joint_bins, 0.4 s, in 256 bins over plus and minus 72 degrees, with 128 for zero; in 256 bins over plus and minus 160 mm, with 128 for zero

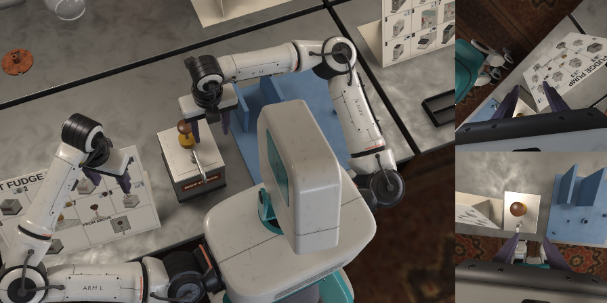R joints 114 7 -84 88 -65 99 -89, 375 30 313, -3 0 -100, -11 -99 0, 64. L joints 142 65 -105 114 -56 110 12, 330 304 358, 0 0 -100, 65 76 0, 63. Torso joints 352. Base. Camera -189 240 1460, 39 -18 -90, -42 -91 -1

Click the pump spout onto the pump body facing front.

129 148 132 150 131 130 134 128 128 128 128 128 128 128 128 126 128 128 128 128
